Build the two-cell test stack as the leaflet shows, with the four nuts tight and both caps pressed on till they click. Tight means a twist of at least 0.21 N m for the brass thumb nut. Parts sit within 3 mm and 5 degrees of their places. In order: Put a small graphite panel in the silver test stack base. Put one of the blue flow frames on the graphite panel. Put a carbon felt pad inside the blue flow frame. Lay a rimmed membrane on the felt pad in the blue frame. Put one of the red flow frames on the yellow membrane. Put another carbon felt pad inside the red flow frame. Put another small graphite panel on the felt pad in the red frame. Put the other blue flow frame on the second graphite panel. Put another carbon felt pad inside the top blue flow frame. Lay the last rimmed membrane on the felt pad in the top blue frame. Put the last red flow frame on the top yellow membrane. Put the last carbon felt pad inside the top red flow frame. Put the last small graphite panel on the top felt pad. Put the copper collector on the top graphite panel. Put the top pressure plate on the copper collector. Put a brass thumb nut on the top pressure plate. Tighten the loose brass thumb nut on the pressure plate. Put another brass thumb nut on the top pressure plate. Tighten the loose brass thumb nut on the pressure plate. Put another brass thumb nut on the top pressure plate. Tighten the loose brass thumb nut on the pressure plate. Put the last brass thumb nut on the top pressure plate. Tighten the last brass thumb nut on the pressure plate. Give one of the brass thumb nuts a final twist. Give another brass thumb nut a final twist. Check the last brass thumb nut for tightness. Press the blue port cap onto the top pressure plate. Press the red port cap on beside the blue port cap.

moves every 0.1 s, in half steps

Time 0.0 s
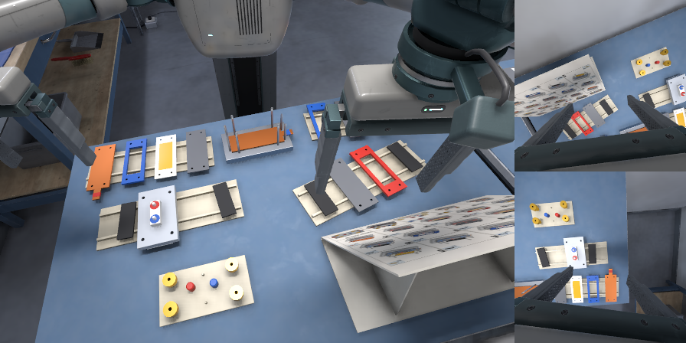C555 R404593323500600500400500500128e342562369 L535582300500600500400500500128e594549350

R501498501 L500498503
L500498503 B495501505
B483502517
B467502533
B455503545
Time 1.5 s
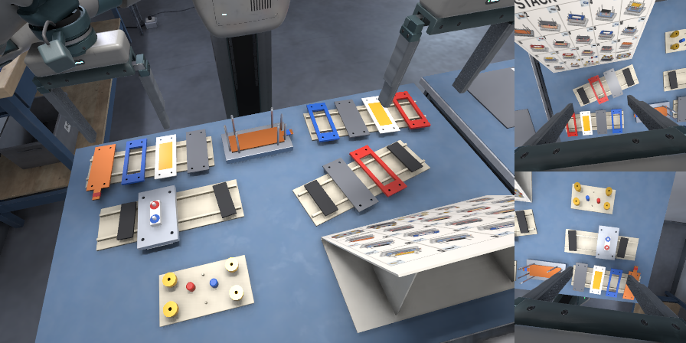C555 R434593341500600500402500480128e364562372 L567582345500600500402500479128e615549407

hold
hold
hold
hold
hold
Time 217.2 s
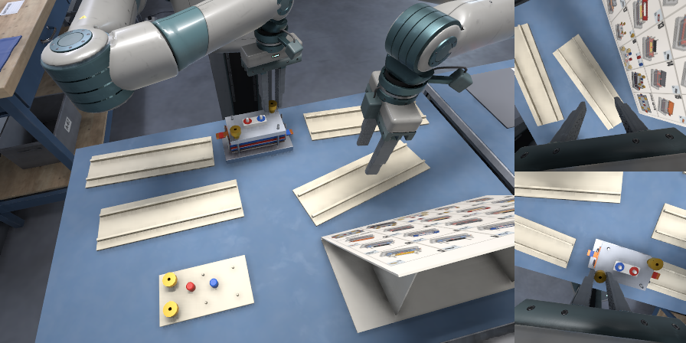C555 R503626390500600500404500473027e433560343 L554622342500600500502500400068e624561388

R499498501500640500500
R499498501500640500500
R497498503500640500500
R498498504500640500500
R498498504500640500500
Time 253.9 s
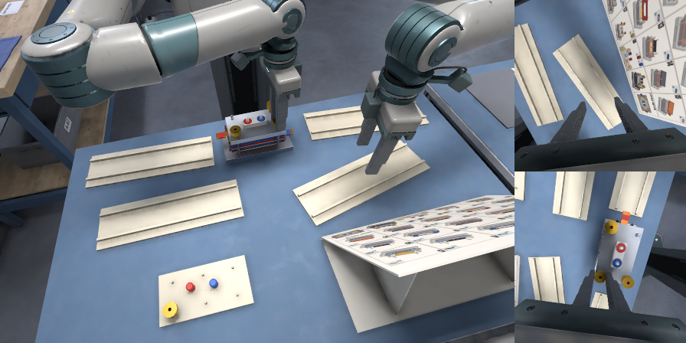C555 R507626374500600500482500598026e428557342 L554622342500600500502500400068e624561388

R499498501500642500500
R499498501500640500500
R500498503500638500500
R500498503500638500500
R500498503500638500500
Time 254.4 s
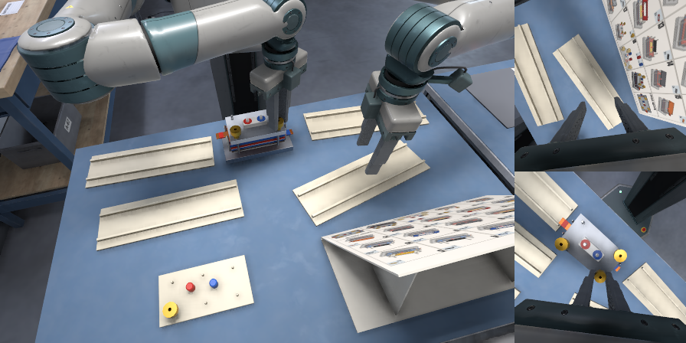C555 R507626373500600500576500564026e428555342 L554622342500600500502500400068e624561388

R501498501500640500500
R500498500500640500500
R500498500500622500500
R500498500500580500500
hold
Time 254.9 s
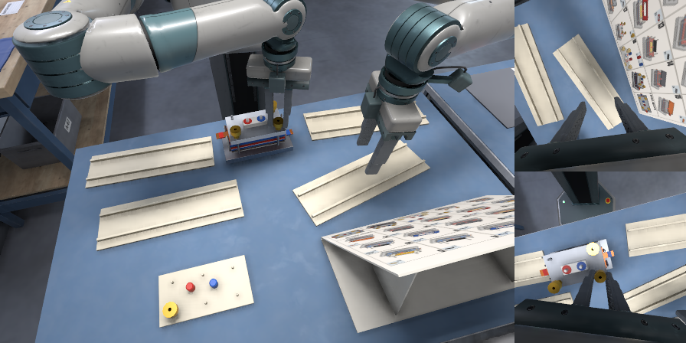C555 R507626373500600500598500479026e428553342 L554622342500600500502500400068e624561388

hold
hold
hold
R500498500500502500514
R500498500500502500511
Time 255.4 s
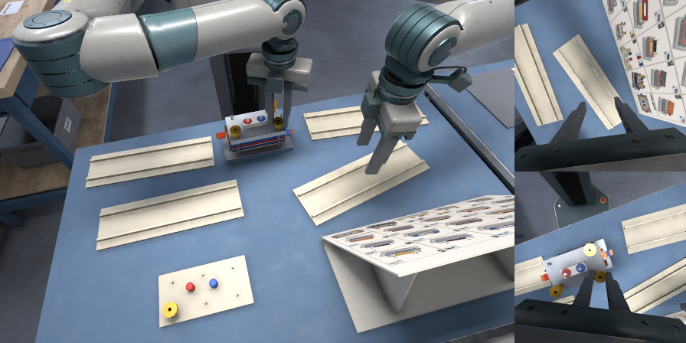C555 R507626373500600500596500474028e428553342 L554622342500600500502500400068e624561388

hold
hold
R497496503
R496476501499498499500
R495450494499494499509
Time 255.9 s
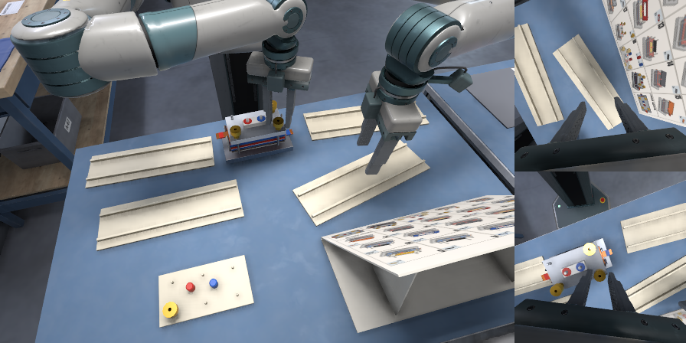C555 R507624373500600500596500473037e428553342 L554622342500600500502500400068e624561388

R482436471500476500500
R463440441500454500500
R446464414500434500500
R437490395500424500500
R435512386499418501500
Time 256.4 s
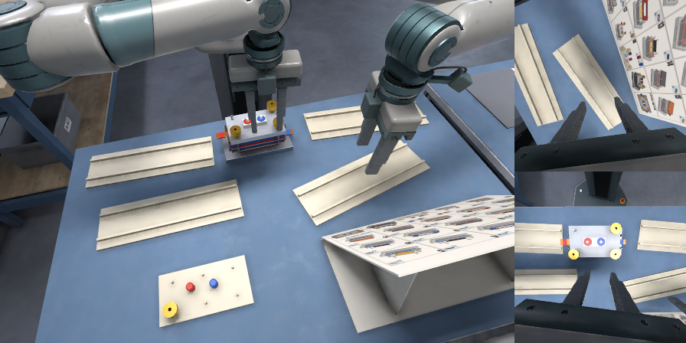C555 R498615357500600501599500513046e416550342 L554622342500600500502500400068e624561388

R436520385499416501500
R436522385499414501500e429526502
R436520388500414500500
R435520386499414499500
R435518386499414499500
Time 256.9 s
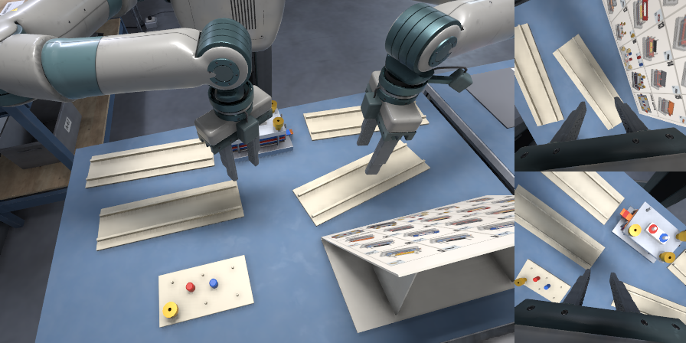C555 R485620332500600501572499570046e402556342 L554622342500600500502500400068e624562388

R434518385497414500500
R434518385497414500500
R435518386497414500500
R436522391497414500500
R436526391497414500500
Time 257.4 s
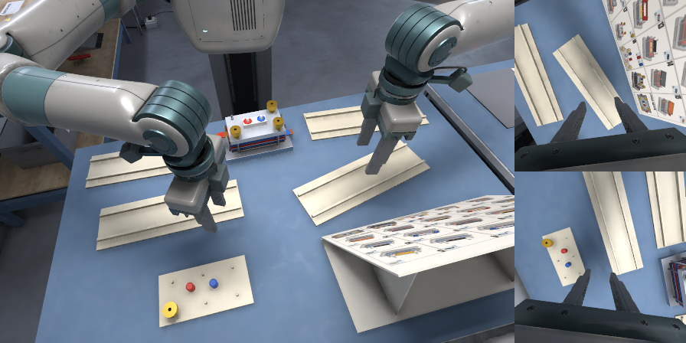C555 R471625307500600501516499599046e394560343 L554622342500600500502500400068e624561388

R435528389497414500500
R432526386497414500500
R429520383497414500500
R429520386499414501500
R432524389499418501500
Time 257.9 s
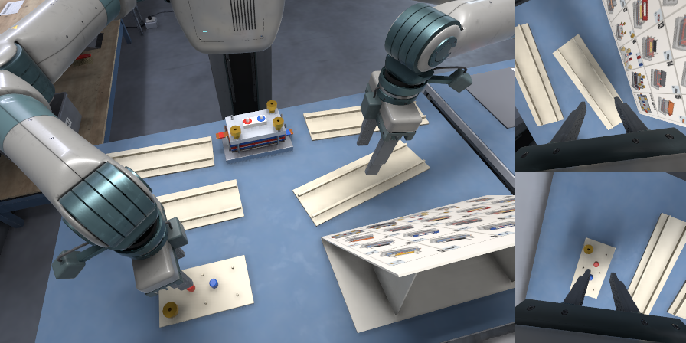C555 R457630282500600501454499589046e396563343 L554622342500600500502500400068e624561388

R444532408497430500500
R461536430497446500500
R478528461497468500500
hold
R496502496
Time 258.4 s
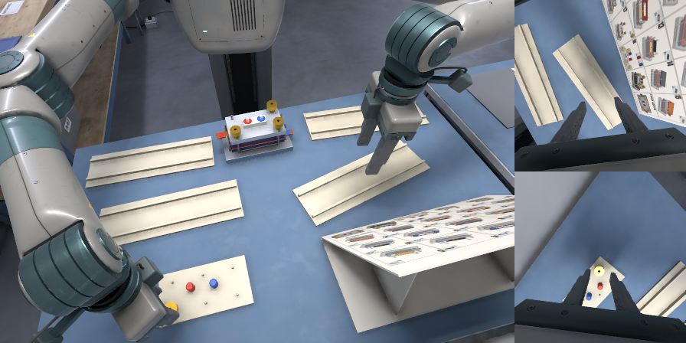C555 R450636271500600501430500571046e403567342 L554622342500600500502500400068e624561388

hold
R499498501
hold
R500506503
R501522501
R503538500
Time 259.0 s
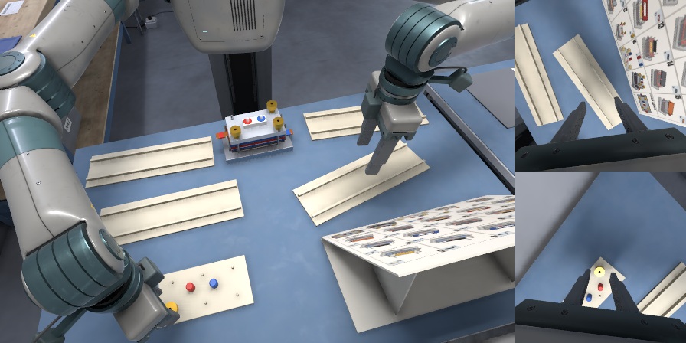C555 R450638270500600500430500571046e403567342 L554622342500600500502500400068e624561388

R503548497
R501542499
R501528501
hold
hold
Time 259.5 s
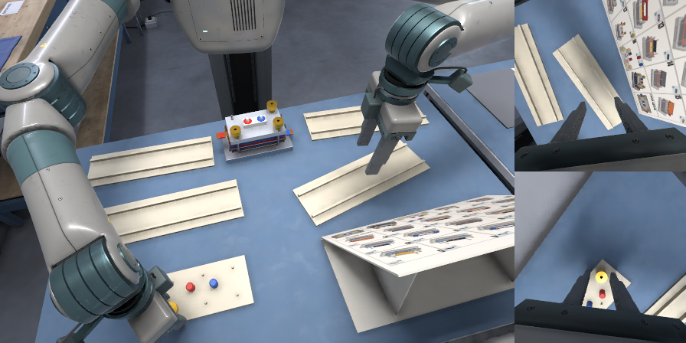C555 R451646270500600500430500571046e405572342 L554622342500600500502500400068e624561388

hold
R496496504
R494494505500498500460
R494494505500498500460
R496496504500500500460
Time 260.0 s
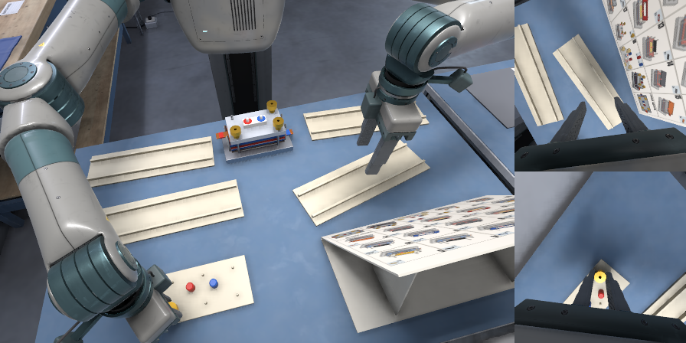C555 R451645270500600500429500571026e405571342 L554622342500600500502500400068e624561388

R498498504500500500490
R500494503500500500490
R501474501499500501490
R503452506499496501500
R508442530500480500500
R514446563500460500500
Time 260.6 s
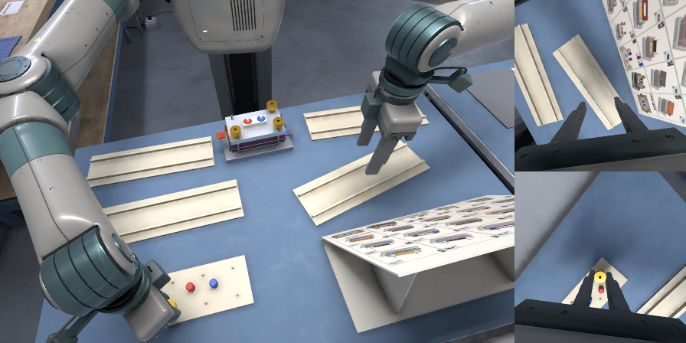C555 R451639271499600500427500568026e403568342 L554622342500600500502500400068e624561388

R521454595501440499500
R525460615501426499500
R528466626501418499500
R527468632503414500500
R526470633503414500500
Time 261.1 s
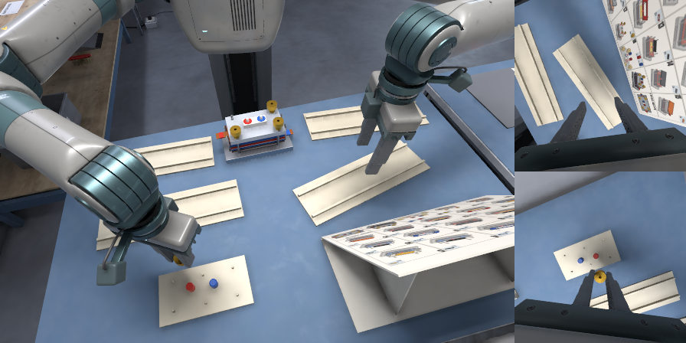C555 R457631294500600498403500522026e388564345 L554622342500600500502500400068e624562388

R526472633503414500500
R526472630503414500500
R527470629503412500500
R529466625504412502500e494478503
R529462622504412502500 Le496494496
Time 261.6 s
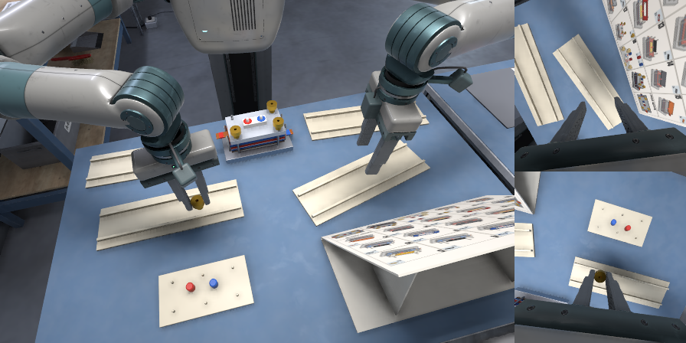C555 R463625321500600498409499459026e381561347 L554622342500600501502501400068e624562388

R528462620503414500500
R525464626503414500500
R523468627503414500500
R523470630503412500500
R523472633503412500500
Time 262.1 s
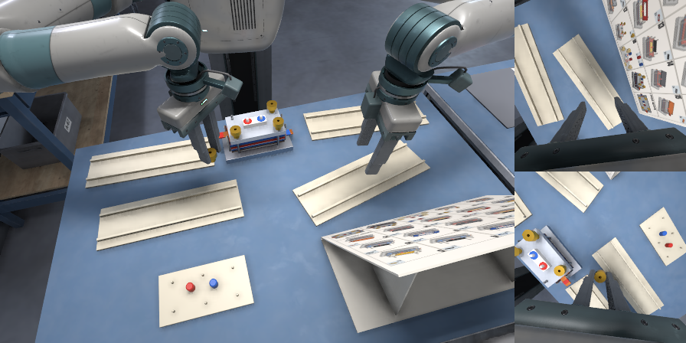C555 R468618347500600499451499413026e384556346 L554622342500600501502501400068e624561388

R524470634503412500500
R526466633501414501500
R527464629503416500500e567472488
R524480616503424500500
R520500600503434500500
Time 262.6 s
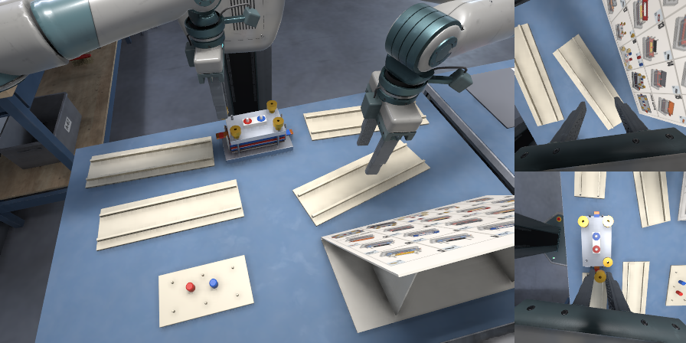C555 R474612374500600499512499401026e396551344 L554622342500600500502500400068e624561388

R512522573501454499500
R508536547501470499500
R503544524
R502542511500492500500
R501530504
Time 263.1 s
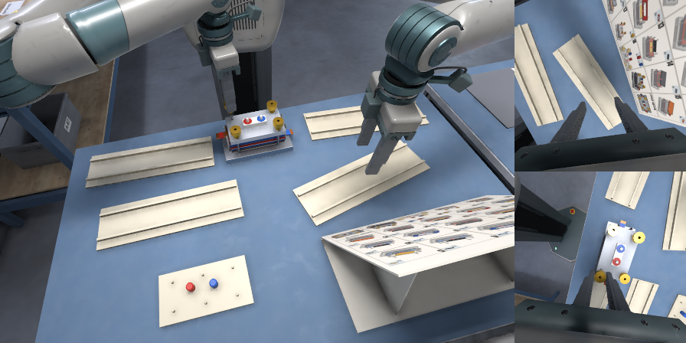C555 R476619384500600500534500406026e403557342 L554622342500600500502500400068e624561388

hold
hold
hold
hold
R499500501
R499502499
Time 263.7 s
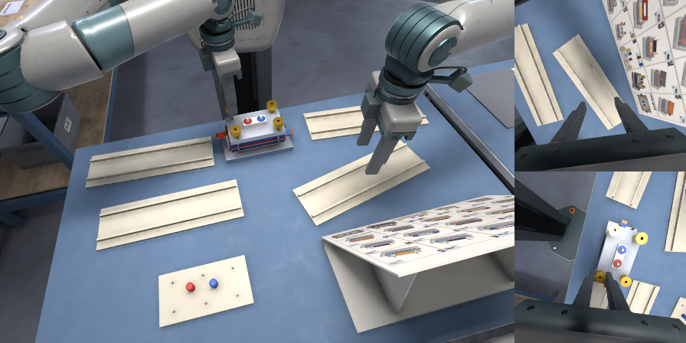C555 R476621384500600500535500406026e404559342 L554622342500600500502500400068e624561388

R499504499
R499506499
R499508501
R499508501
R499510501
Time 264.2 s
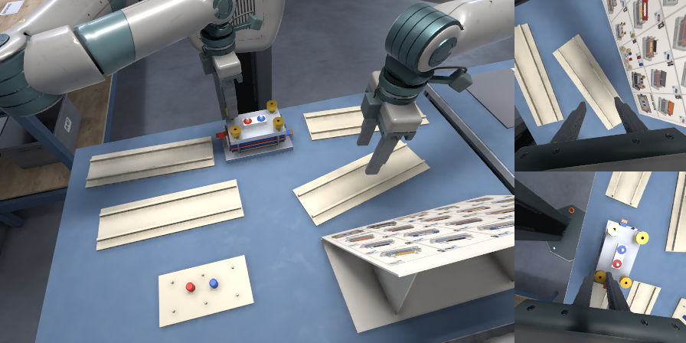C555 R476623383500600500535500406026e403560342 L554622342500600500502500400068e624561388

R499512501
hold
hold
hold
R497504500500548500500
R497504500500594500500e496494501
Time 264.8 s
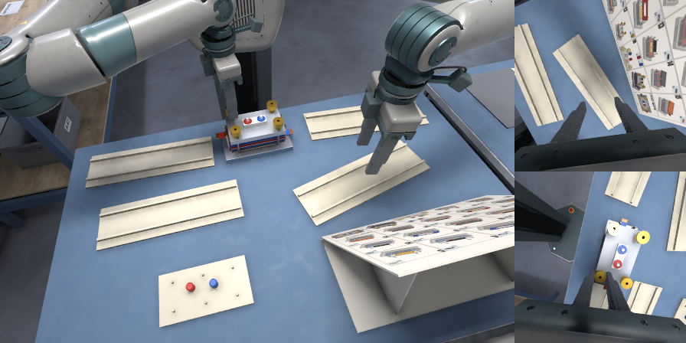C555 R476624383500600500529500404026e403561342 L554622342500600500502500400068e624561388

R497502500500630500500
R497502500500640500500
R496502501500644500500e493492501
R496502501500644500500
R496500501500644500500
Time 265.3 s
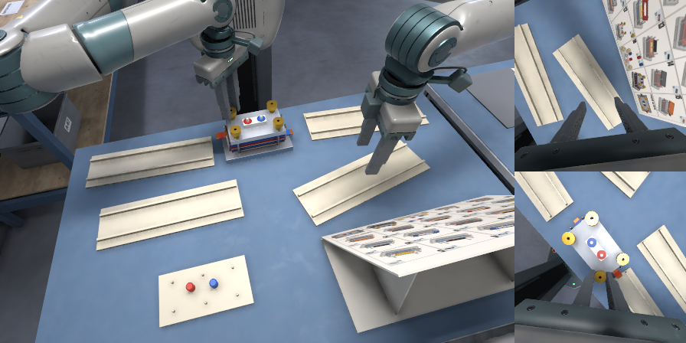C555 R476624383500600500435500424026e403559342 L554622342500600500502500400068e624561388

R496500501500644500500e497486503
R496500501500644500500
R496500501500642500500
R497500503500642500500
R497500503500642500500e499488501
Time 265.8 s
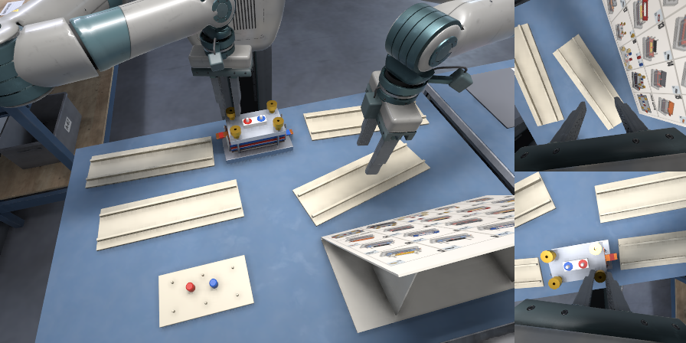C555 R476624383500600500402500520026e402556342 L554622342500600500502500400068e624561388

R497500503500642500500
R497500503500642500500
R497500503500642500500e500484503
R497500503500642500500
R497500503500642500500
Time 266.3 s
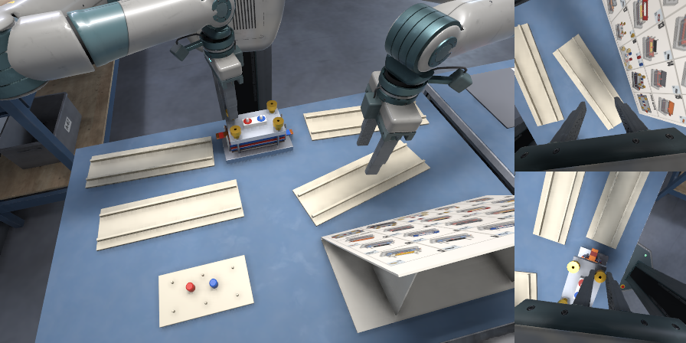C555 R476624383500600500469500595026e402552343 L554622342500600500502500400068e624561388

R497500503500642500500
R498500504500642500500e501486501
R497500503500642500500
R497500503500642500500
R497500503500642500500e496484501
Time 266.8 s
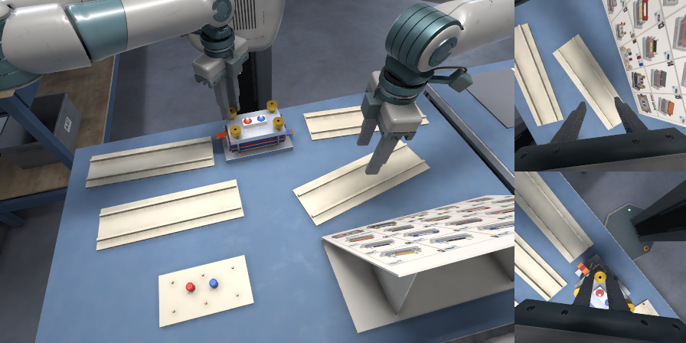C555 R476624383500600500568500574026e402549343 L554622342500600500502500400068e624561388

R497500503500642500500
R499500501500642500500
R499498501500642500500
R499498501500642500500e503484503
R500500503500640500514
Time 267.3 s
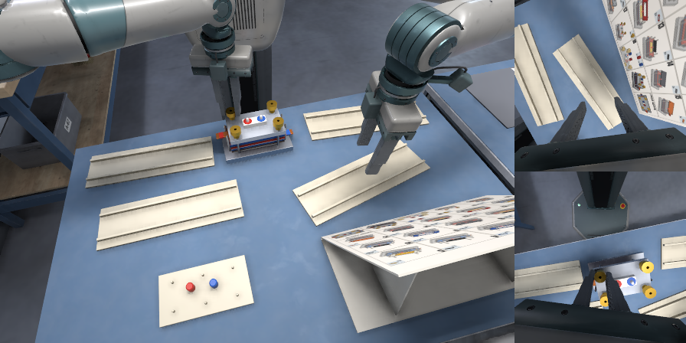C555 R476624384500600500597500477026e403546343 L554622342500600500502500400068e624561388

R499500501500576500508
R499500501500484500500
R499498501500406500500e496510498
R499498501500370500500
R499498501500360500500
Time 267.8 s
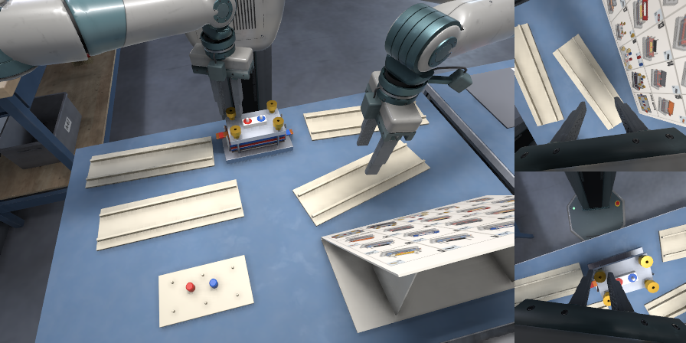C555 R476624383500600500599500486034e403546343 L554622342500600500502500400068e624561388

R499500501500358500500e494516497
R499502501500358500500
R497504500500358500500
R497504500500358500500
R497502500500358500500
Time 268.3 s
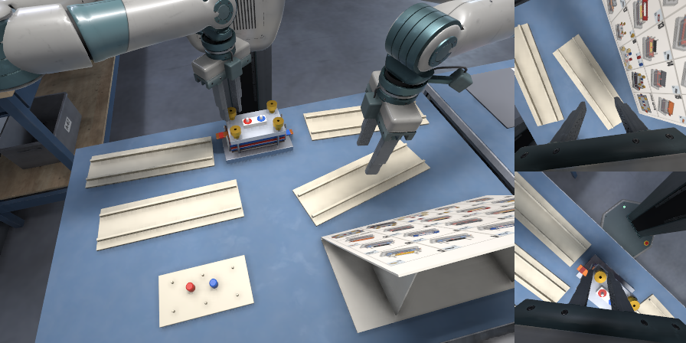C555 R476625383499600500561500579034e403550343 L554622342500600500502500400068e624561388

R499502501500358500500e494516497
R500500503499358499500
R500498503500358500500
R500498503500358500500
R497498503500358500500e497516500
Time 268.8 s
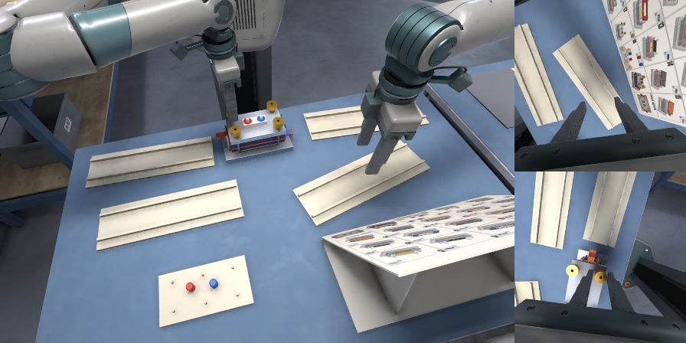C555 R477625383500600500461500592034e403553342 L554622342500600500502500400068e624561388

R497500503500358500500
R497498503500358500500e497510500
R499498501500358500500
R500498503500358500500
R500498503500358500500
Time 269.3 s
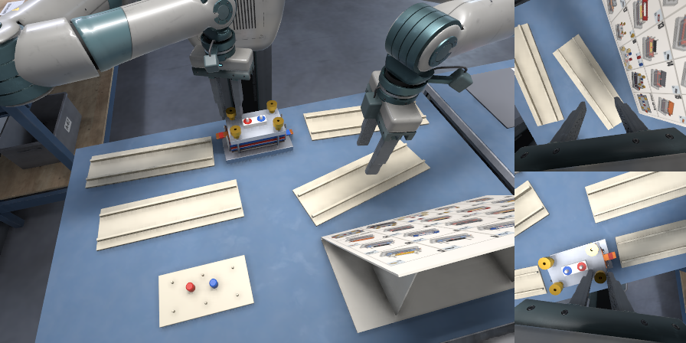C555 R476625383500600500401500510034e403556342 L554622342500600500502500400068e624560388

R498498504500358500500e500512500
R497498503500358500500
R497498503500358500500
R499498501500358500500e497510500
R499498501500358500500
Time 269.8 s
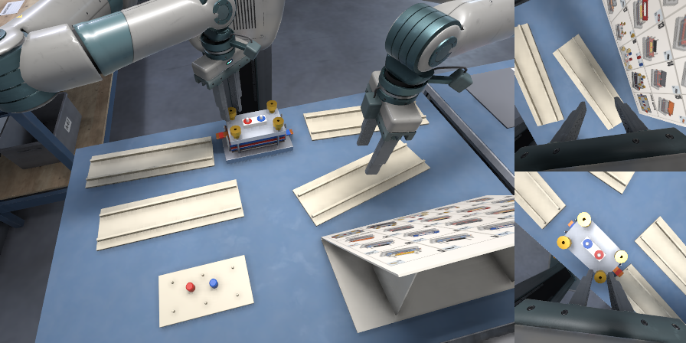C555 R476625384500600500442500418034e403559342 L554622342500600500502500400068e624561388

R499500501500358500500
R499500501499358499500e501512501
R499500501499400499466
R496498501497488500500
R497498503499572501500
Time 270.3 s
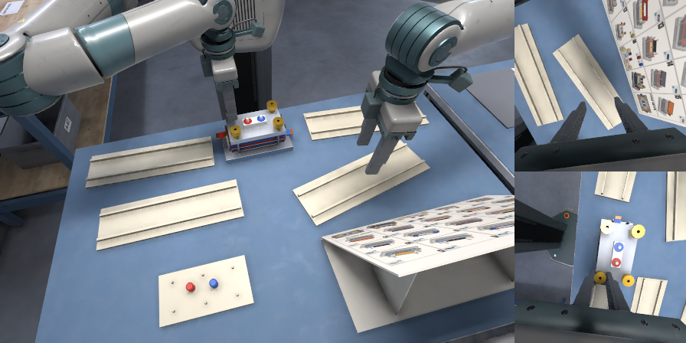C555 R476625383501600500519500402025e403560342 L554622342500600500502500400068e624561388

R496498501499622501500
R496498501500640500500
R496498501500642500500e496488501
R497500503500642500500
R497500503500642500500e499482501
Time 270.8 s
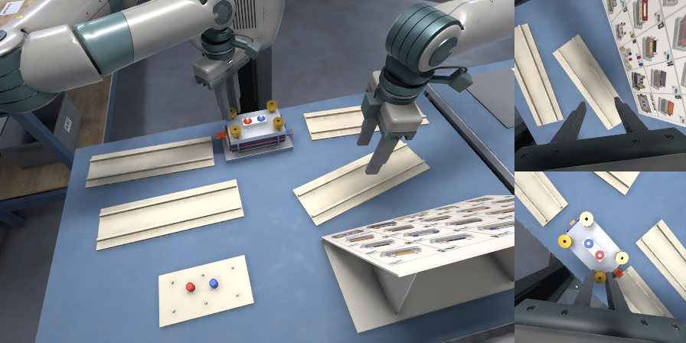C555 R476625383500600500429500429025e402558342 L554622342500600500502500400068e624560388

R497500503500644500500
R497500503500642500500
R497500503500642500500
R498500504500642500500e497488500
R500500503500642500500
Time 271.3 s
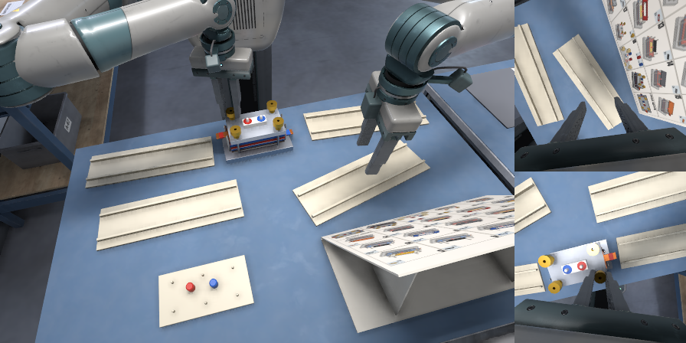C555 R476625383500600500404500527025e403556342 L554622342500600500502500400068e624561388

R500500503500642500500
R501498504501642499500
R500500503501642499500e497488503
R500500503501642499500
R501500501501642499500
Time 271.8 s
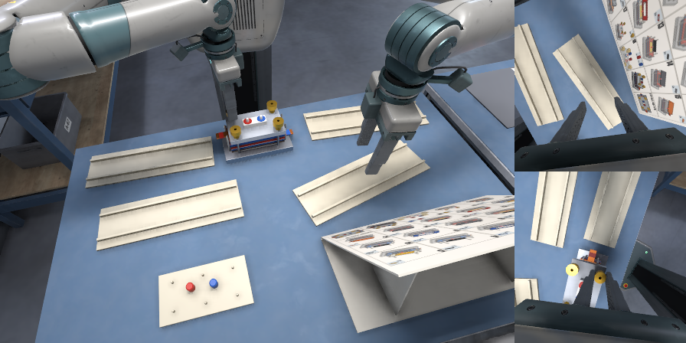C555 R476625383500600500477500597025e403552343 L554622342500600500502500400068e624561388

R501500501500644500500
R501500501500644500500
R501500499499642499500e496488501
R501500499499642499500
R500500500499642499500
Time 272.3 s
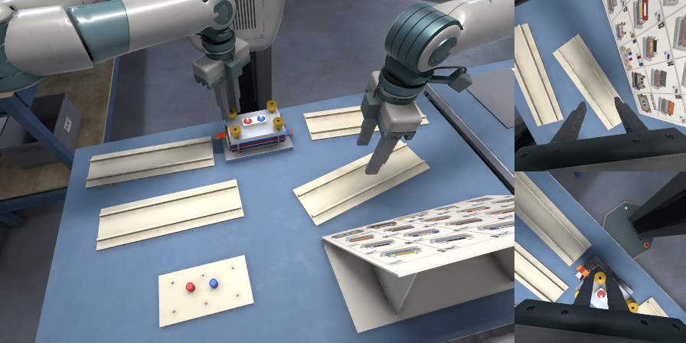C555 R476625384500600500574500568025e403550343 L554622342500600500502500400068e624561388

R500500500499644499500e500486503
R500500500499642499500
R500498500499642499500
R500498500499642499500
R497498500500632500500e498486504
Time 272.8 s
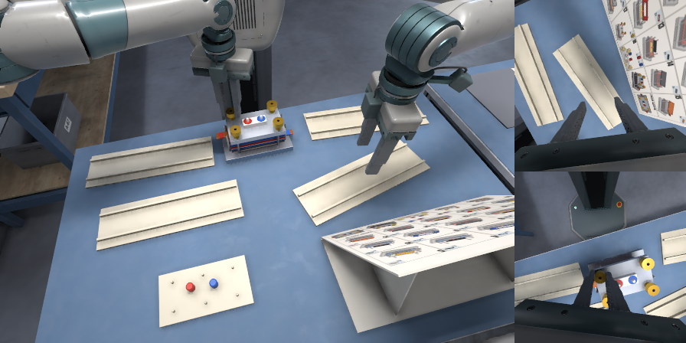C555 R476625384500600501595500469025e403547343 L554622342500600500502500400068e624561388

R497498500500592500500
hold
hold
hold
hold
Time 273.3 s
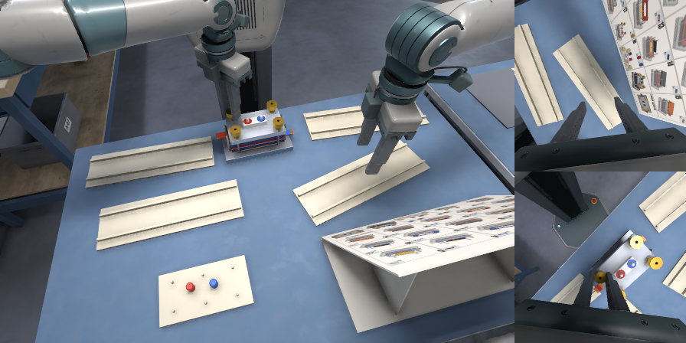C555 R476625384500600500575500434025e403545343 L554622342500600500502500400068e624561388

R497498500499452501515
R497500500499406501509
R499500501500370500500
R497500503500360500500e494518497
R497498503500358500500
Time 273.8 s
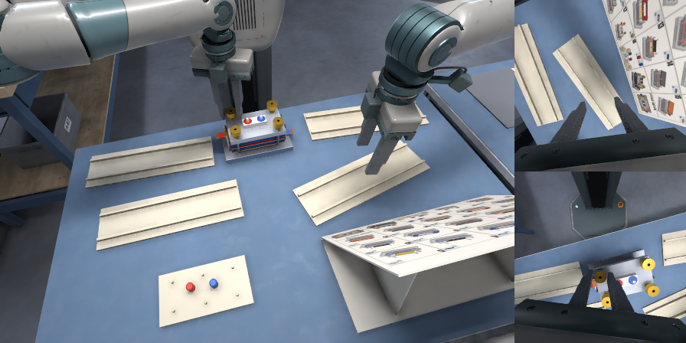C555 R476626383500600500600500492034e403548343 L554622342500600500502500400068e624561388

R499498501499358499500
R499498501500358500500e496512498
R499498501500358500500
R497498503500358500500
R498500504500358500500
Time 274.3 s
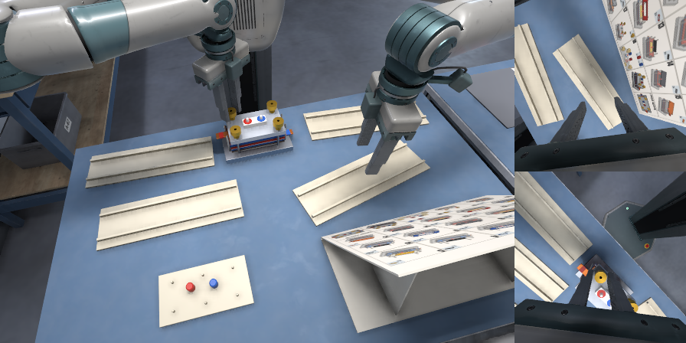C555 R476625383500600500556500583034e403550343 L554622342500600500502500400068e624561388

R497500503501358499500e492514500
R499498501500358500500
R499498501500358500500
R500498503500358500500
R500500503500358500500
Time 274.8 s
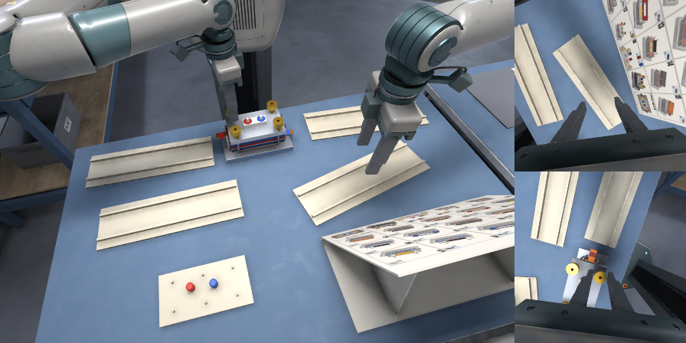C555 R476625383500600500455500589034e403553342 L554622342500600500502500400068e624561388

R500498503500358500500e499512499
R499498501500358500500
R499498501500358500500
R497498503500358500500
R499498501500358500500e497508500
